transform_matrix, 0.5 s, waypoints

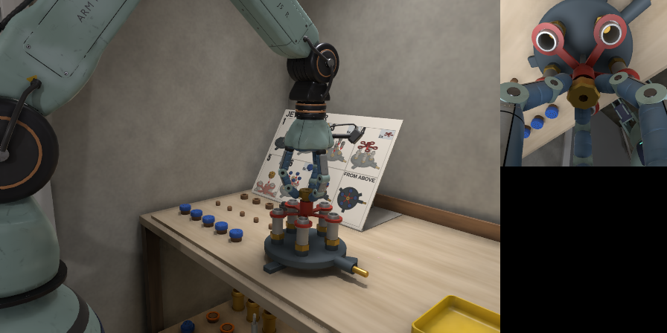R 475 -48 153, -1 0 -100, -95 -30 1, 27, tips 0 -22 147, 18 11 146, -19 10 147. Camera -91 -538 379, 63 74 -23, 76 -65 0
matrix: 0.297 -0.955 -0.008 0.475 -0.955 -0.297 0.001 -0.048 -0.003 0.007 -1.000 0.153; gripper: 0.027; thumb: 0.000 -0.022 0.147; index: 0.018 0.011 0.146; middle: -0.019 0.010 0.147

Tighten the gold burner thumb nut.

matrix: 0.960 -0.279 -0.013 0.474 -0.279 -0.960 -0.002 -0.048 -0.012 0.006 -1.000 0.153; gripper: 0.037; thumb: 0.000 -0.027 0.147; index: 0.022 0.013 0.146; middle: -0.023 0.013 0.147
